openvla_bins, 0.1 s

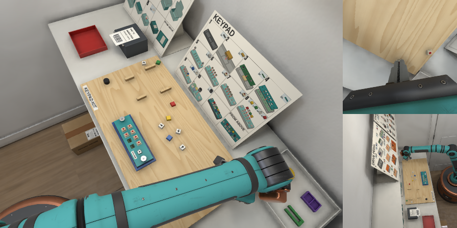R 193 227 645, -7 48 88, 25 -84 48, 3. Camera 721, 7 -48 -87

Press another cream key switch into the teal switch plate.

113 120 127 128 124 120 1
